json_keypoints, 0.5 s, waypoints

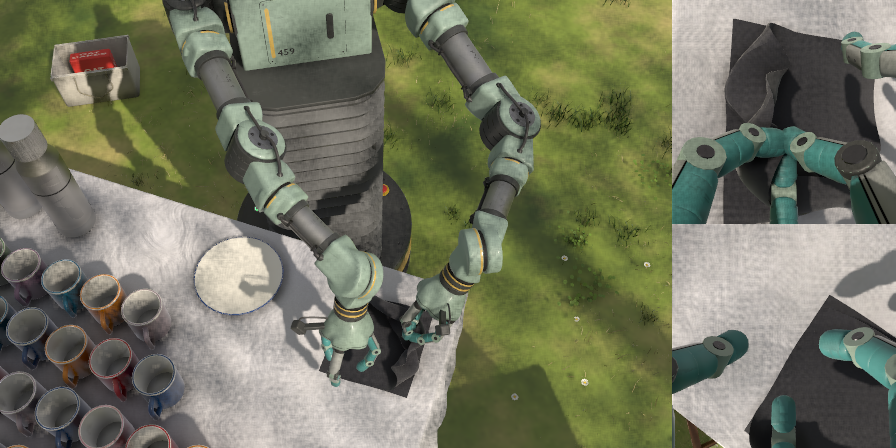R 697 -26 57, 28 -17 -94, -82 47 -33, 54, tips 0 -35 147, 30 17 147, -30 17 147. L 657 113 66, 19 -52 -84, 12 -83 54, 0, tips 0 5 147, 5 -3 143, -10 -6 146. Camera 1193 -53 1278, -56 4 -83, 15 99 -5
{"right": {"points": [663.1, -5.5, 170.5, 727.2, -43.2, 69.2, 666.5, -8.5, 45.0], "thumb": [0.0, -35.0, 146.8], "index": [30.4, 17.3, 146.9], "middle": [-30.4, 17.3, 146.9]}, "left": {"points": [635.2, 174.7, 166.7, 658.7, 104.6, 71.7, 656.3, 121.2, 60.9], "thumb": [0.0, 4.5, 146.5], "index": [4.9, -2.5, 142.7], "middle": [-10.3, -6.0, 145.6]}}

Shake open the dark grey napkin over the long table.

{"right": {"points": [659.5, -5.0, 151.3, 727.2, -44.4, 53.1, 667.4, -10.2, 26.0], "thumb": [0.0, -34.6, 147.1], "index": [30.0, 17.7, 147.0], "middle": [-30.1, 17.7, 147.0]}, "left": {"points": [635.3, 174.2, 166.7, 660.8, 90.9, 80.3, 654.4, 134.1, 52.3], "thumb": [0.0, -22.9, 126.0], "index": [-20.1, 11.3, 120.7], "middle": [22.6, 13.3, 117.5]}}
